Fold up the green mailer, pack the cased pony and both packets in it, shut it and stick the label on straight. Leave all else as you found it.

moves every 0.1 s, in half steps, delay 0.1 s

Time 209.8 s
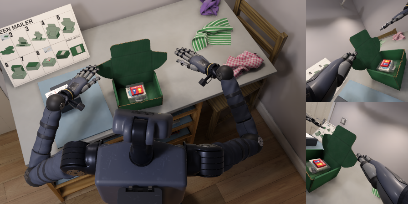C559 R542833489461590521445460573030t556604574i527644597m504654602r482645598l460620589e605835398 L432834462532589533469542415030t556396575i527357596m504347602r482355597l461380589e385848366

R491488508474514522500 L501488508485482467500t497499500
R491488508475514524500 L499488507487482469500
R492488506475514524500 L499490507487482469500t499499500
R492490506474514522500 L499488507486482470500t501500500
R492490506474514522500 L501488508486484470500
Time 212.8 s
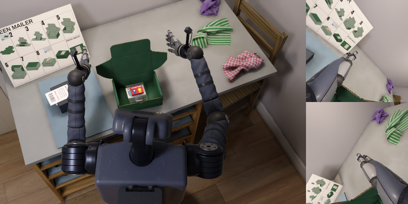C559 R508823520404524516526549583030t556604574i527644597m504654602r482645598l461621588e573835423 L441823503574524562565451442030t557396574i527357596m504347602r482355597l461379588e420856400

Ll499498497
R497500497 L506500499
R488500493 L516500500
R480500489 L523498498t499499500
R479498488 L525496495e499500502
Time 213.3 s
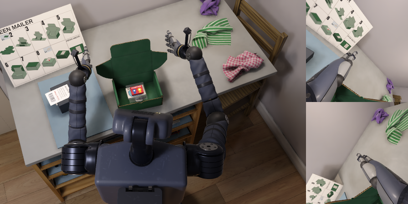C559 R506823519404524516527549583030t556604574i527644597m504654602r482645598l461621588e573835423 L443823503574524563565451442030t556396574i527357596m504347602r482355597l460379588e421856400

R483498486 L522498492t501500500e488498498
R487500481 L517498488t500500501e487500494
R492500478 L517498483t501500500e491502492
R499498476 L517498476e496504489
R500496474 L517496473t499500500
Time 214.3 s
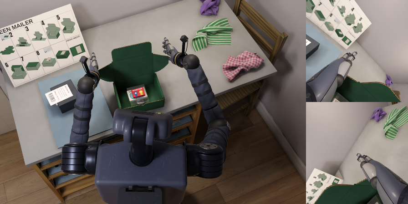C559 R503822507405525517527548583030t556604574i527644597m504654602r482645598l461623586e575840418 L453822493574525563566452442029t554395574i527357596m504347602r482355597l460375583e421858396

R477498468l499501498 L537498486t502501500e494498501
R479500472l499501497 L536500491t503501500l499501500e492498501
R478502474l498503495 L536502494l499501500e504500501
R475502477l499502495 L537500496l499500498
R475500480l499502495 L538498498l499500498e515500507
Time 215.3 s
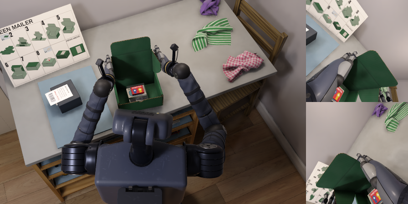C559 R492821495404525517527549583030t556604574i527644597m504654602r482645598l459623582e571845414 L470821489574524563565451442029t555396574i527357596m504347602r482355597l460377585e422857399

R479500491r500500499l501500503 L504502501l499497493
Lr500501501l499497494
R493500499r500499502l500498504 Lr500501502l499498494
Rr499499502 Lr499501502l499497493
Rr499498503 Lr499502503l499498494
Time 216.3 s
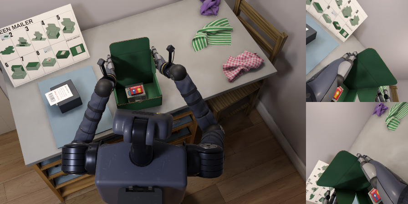C559 R489821494405525517528548583030t556604574i527644597m504654602r483645598l460623585e569846414 L471821489573524563566451443029t555396574i527357596m504347602r483353595l458371574e423857399

R488498495498508509500r499500499l501498502 L508506494511498493500r499505506l502505509
R488498495498506509500r499499499 L512512476518500500500r498504505
R493504486505504509500r499498500 L515516466524502502500r498505506l501504506
R497510472515500510500r499499499 L515518466524502502500e487524430
R502514466522498511500r498499498 L515522466524502502500r497506506l499503504e487522427
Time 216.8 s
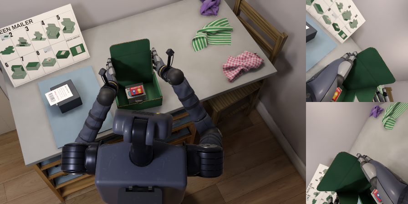C559 R488821492405520525532547582030t556604574i527644597m504654602r483647596l461623585e567849412 L472822485572516568567460438029t555396574i527357596m505346602r484352594l461374581e421861391

R505518463525498510500r497498500 L515522466526504500500r496506506l499503504
R508520462525498510500 L516522464520504498500r495507507
R506520464522498511500r498497503 L516522464513502497500r495508508l499503504
R505520465516498508500m500500499l499498502 L516522464505502497500l499504505
R504520464511498506500r499497504 L515522466r495508508l499504505
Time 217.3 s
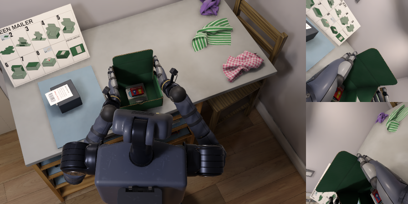C559 R490825483404509528529529591030t556604574i527644597m505654601r482647593l461623585e572858396 L474827476572507570569475432029t555396574i527357596m505347602r484354596l461376584e419865374

R504522464m499499500r498497505 L514522467497506495500r495508508l499504504
R504524464m500500501l498499502 L511522470494508495500r495508508e480498471
R504522467497496503500r498496506 L507520472493512496500r496508508l499502502e470494480
R504520470496492502500m500499502l499499501 L506518474493514496500l499499500e466492485
R506516474493488499500m499499501l499500500 L507512482494510498500l500497497e476494491
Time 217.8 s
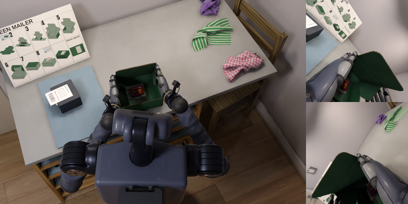C559 R492830474404507527528526592031t556604574i527644596m506655600r482647594l459622586e575861384 L476832467575509566565473429030t555396574i527357596m505346601r482356598l459381589e417866365

R506516477491486498500i499499501m498499501r499496505l500501499 L506506492m498501501
R503512484493490499500t501500500m497499502r499495506l501500500 L506502499498504496500
Rm496497503l501501498 Lr499506507l501499499
Rt499500500i499499501r499495507
Rm496497503r499494507l500500499 Lm499502502r501505505
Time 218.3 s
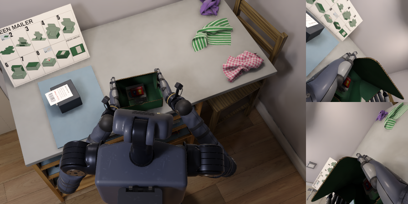C559 R494832470403510522524528593031t557604574i527644597m506656599r482647595l460623585e582859383 L476833465576510564564471428030t555396574i527357596m504346601r480357599l460377586e414865364

Rm496495505r499493508 Lr501505505
Rr499495506 Lr502504505
Rm496496505r499494506 Lm499502502r502503504
R494502498i501500500m496496505r499495505 Lr502504504
Lm499502503r502504503
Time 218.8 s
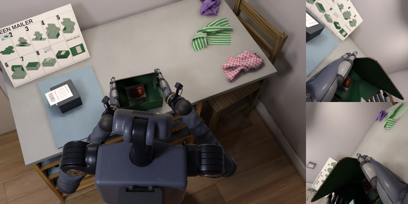C559 R494832470403510522524528593030t556604574i526643597m505655600r482646597l460622585e582859383 L476833465576510564564471429030t555396574i527357596m505346601r480356599l460377585e414865364

Rm495495506r499494506 Lm499503504r502502502
Rm495494506 Lr502501500
Lr502501499
Rm495494506 Lm498503504
Lr502501499
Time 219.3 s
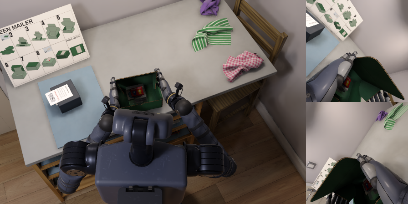C559 R494832470403510522524528593030t556604574i527643597m505654601r482644598l460622585e582859383 L476833466576510564564471429030t555396574i527357596m505346601r482357599l460377585e414865364

Rm496494506 Lm497503504r502503502
Rr499496505 Lm497505505r502501501
Rm496494507r499496504 Lm497506506r502501501
R494504498495494503500 L504500501500504497500r502500501
R497504497492490501500 L506500502495502496500m497505505
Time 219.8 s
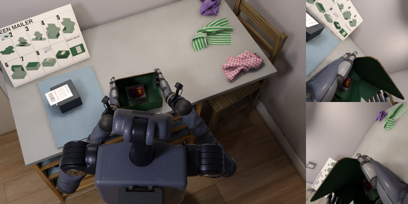C559 R494832470403510522524528593030t556604574i527643597m505654602r482644599l460622585e582859383 L476833466576510564564471429030t555396574i527357596m505345601r482354595l460377585e414865364

R498504496487486500500r500497504 L507500504490502497500
R498504499483486496500m495494506 L507500504484506497500r502504504
R496504499479486493500r500497504 L503500503481510498500r502505505l500499499
R493506502475486493500m495494506r500496504 L502502504477514497500m496505506r502505506l499500500
R490508502474486491500r500495505 L502504507475514495500m496505506r502505506
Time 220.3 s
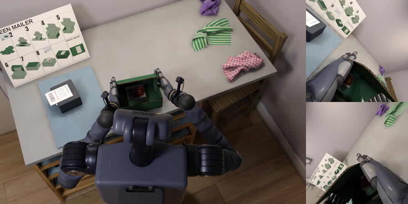C559 R496832469402518513519537591029t556604574i527643597m505653602r482645598l460622585e587855389 L476833466578517561562462431030t555396574i527357596m506346601r483354595l460376585e414864369

R489510504474488491500 L505504509474510497500m495505506l500500499
R488510505474490491500m494495506r500497503 L507506511474510497500m495505506r502506507e495488550
R488510505477490494500m493495505 L508506512478508495500r502505506l501500500e496488543
R489508504483492496500 L507504511484508494500m494504504r503506507
R490508502487494497500m493496504r503497503 L508502506490506497500r504506507l500501501
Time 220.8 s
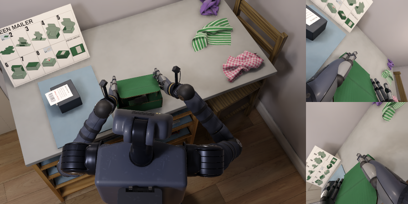C559 R495834471404529503518551584028t556604574i527643597m505651605r480645597l460622585e587849399 L476834467581529552558448438029t555396574i527357596m506348604r481354596l460376584e412861381

Rm493497502 L506502505494506498500m494504503
Rm492498502r504496504 Lm494503502r505506507
R496506499495496503500r505496504 Lm493502502
Rm492499501r505496505 Lm493502502r505506507
Rr506496505 Lm493501501
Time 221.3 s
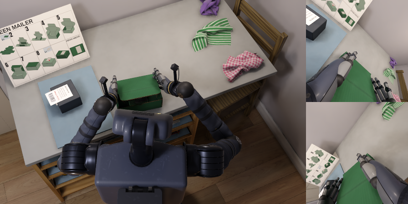C559 R494834471405531502519553583028t556604574i527643597m506651605r480645596l460622585e587848402 L476835468581531549558446439028t555396574i527357596m505348604r481355597l460377585e412860385

Rm491498501r506495505 Lr506506507
Rr506495505 Lr506505506
Rm491499500 Lm493501500r506505505
Rm490500499r507495506 Lr506505506
R495510496498492499500 L505506497500510500500m492501500r507505505
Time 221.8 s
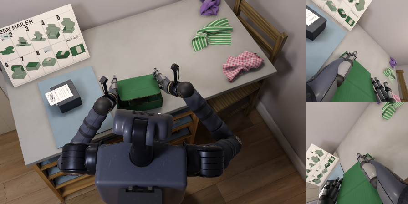C559 R494834471405531502519553583028t556604574i527643597m506651604r481645596l460622585e587848402 L476834468581531549558446439029t555396574i527357596m505348603r481355598l460377585e412860385

R496518489506484489500 L505516488503520513500m492502502r507505505
R500526484511476483500m489500500r507495506 L504524483502528523500r507506506
R504530483514472480500 L505528478502532525500
R510534482515472479500m489500499r508495505 L505530478504530527500m491501501
R511534483514472480500m489500499r508496505 L502530478502528525500m491500500r506502501
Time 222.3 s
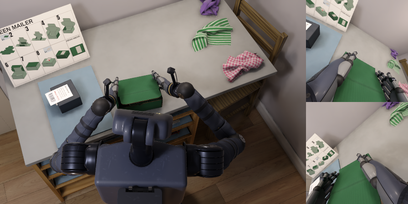C559 R495839467411546491512541591029t556604574i527643597m506653603r482644598l460622585e590845403 L476840463582545535554458427028t555396574i527357596m506348603r482359602l460377585e405857385

R509532486511476483500 L501526480501522521500r506501500
R506526492506484489500m488500499r507496504 L501522486501516514500m490499499r506501499
R504520495501490493500m488500499r507494506 L502518491499510507500r506500498
Rr506495505 Lm490499499r505499496
R500512500r506497503 Lm489500498r504497495
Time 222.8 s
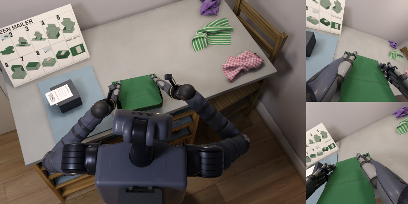C559 R498845464420558485503530595030t556604574i527643597m506654602r483644599l460622585e594843402 L476845459578557526549470418029t555396574i527357596m506346602r484359602l460377585e398854384

R499510502 Lm489501500r503498495
Rm487500499r505497502 Lm489501500r502498495
Rr503497503 Lm491500498r502497495
Lr501499499
Rm491500499r502497504 Lr498498499
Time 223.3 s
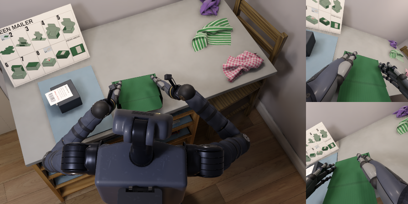C559 R498845464420558484503530595029t556604574i527643597m502653602r485645597l460622585e594843402 L476845459578557525548469418029t555396574i527357596m501347603r486354593l460377585e398854384

Rm492500499r501497504 Lm494499497r496499501
R498498506m493500499 L499498504m495499497r496501502
R498490509r500497503 L497488510m496499496r498503505
R500484513r501496504 L493482512
R504480511m495501498 L488480508498498499500m497499496r500501502
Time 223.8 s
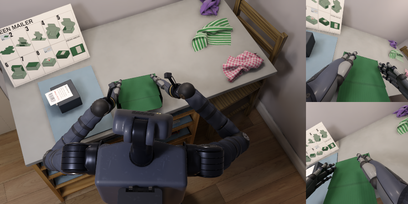C559 R498844465420557484503531595029t556604574i527643597m499653602r483644599l460622585e594842403 L476844460578557524548469418029t555396574i527357596m498347603r482354595l460377585e398854385

R514480511499498502500r502498501 L483480502m505499500r500501501
R524482512m498501499r501500500 L476480498m507502504
R530482511m504500501r499502498 L470480496m507501503e470482496
R530478511m506499501r499502498 L468480495
R533472517m508499502r499502497 L464474496
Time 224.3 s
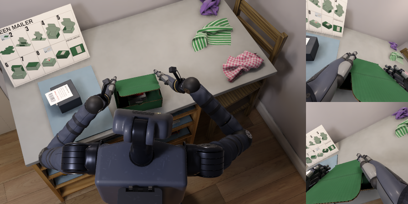C559 R503839468419557482502532595030t556604574i527643597m497654601r484643600l460622585e596839405 L470838461578557525549468419029t555396574i527357596m504347602r482355598l460377585e394851386

R539466522r499502498 L458468497
R539468519m503500500e523472506 L461468497
R533472514 L467474496
R518484507 L481486498
R506494502 L493494499
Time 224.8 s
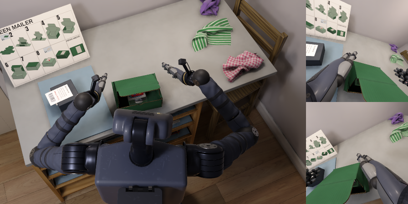C559 R512831472419557482502532595029t556604574i527643597m504653602r483645597l460622585e601833406 L460831460578557525549468419029t555396574i527357596m504347602r482355597l460377585e387845385

hold
hold
R506504499512494495500 L496504507500512503500
R514506499523488491500 L493508515501526506500
R520506498529486487500 L489508520501532506500
R520506498531486484500 L488508521501536506500
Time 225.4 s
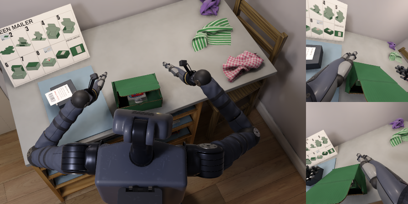C559 R514831472422561484499524597029t556604574i527643597m504653602r483645597l460622585e603832405 L460831461579558517542469415029t555396574i527357596m504347602r482355597l460377585e384843385

R520506498533484485500 L488508521502536507500
R521506497533484485500 L488506521502536507500
R523506498533484485500 L491506521501536506500
R523508498533484485500 L491508521501536506500
R523508498533484485500 L491510521502536507500
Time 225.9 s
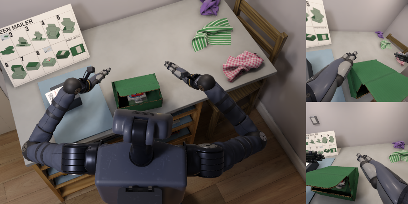C559 R520833472434575494486496599029t556604574i527643597m504653602r482645597l460622585e609831399 L457834466577563491513471405029t555396574i527357596m504347602r482355597l460377585e381837390

R521508497531484484500 L491508521502536507500
R522510495531484484500 L492506519502536507500
R524510496531484487500 L492508519502536507500
R524510496531484487500 L492508519501536508500
R523508498533484485500 L493508521501536508500
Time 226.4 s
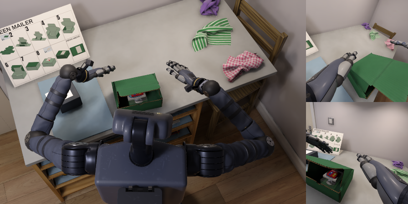C559 R525836472444583507471472592029t556604574i527643597m504653602r482645597l460622585e615828392 L454836470568567469485472405029t555396574i527357596m504347602r482355597l460377585e383834399

R523508498533484485500 L493508521502536507500
R524508496533484485500 L495508519502536507500
R524508496530484486500 L500512518502536504500
R522508495531486487500 L510520519501534498500
R519508492534486487500 L528534520500528490500
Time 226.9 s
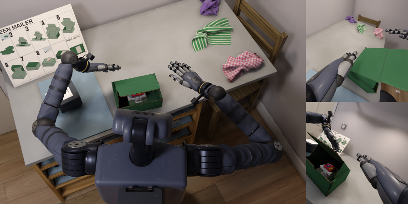C559 R533838472454585526451451572029t556604574i527643597m504653602r482645597l460622585e621823385 L452839475548571448453471417029t555396574i527357596m504347602r482355597l460377585e390829411

R514508486534486487500 L544546518500522482500
R503504474534488490500 L550546512498516480500
R491500464535490495500 L545540506498510483500
R472492449537494502500 L534528494499506489500
R454488436538498508500 L523522485
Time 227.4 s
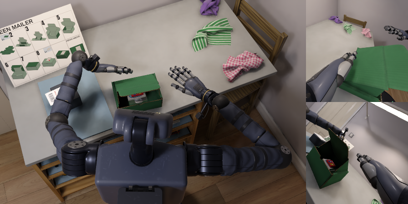C559 R535839467458577548438437547029t556604574i527643597m504653602r482645597l460622585e626818376 L462849478546564438434479428029t555396574i527357596m504347602r482355597l460377585e402833417

R439488432536498509500 L510512488
R433490440532500508500
R423498458525502507500 L498500499
R414506476517500504500
R406512485513500503500
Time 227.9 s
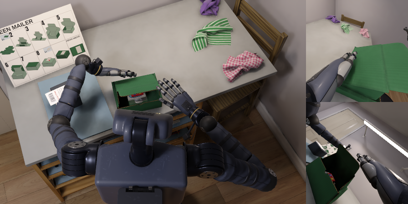C559 R519836453454556569443422525029t556604574i527643597m504653602r482645598l460622585e612842361 L465852476547563438433480429029t555396574i527357596m504347602r482355597l460377585e403835416

R408512489512500505500
R425514490510498503500
R445514494506498502500
R462518502503500503500
R475520508
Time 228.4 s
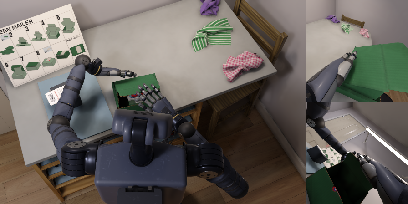C559 R497839450452547574445418516029t556604574i527643597m504653602r482645598l460622585e590859360 L465852476547563438433480429029t555396574i527357596m504347602r482355597l460377585e403836416

R488514505
hold
R500500500
hold
R500502500
R501514498
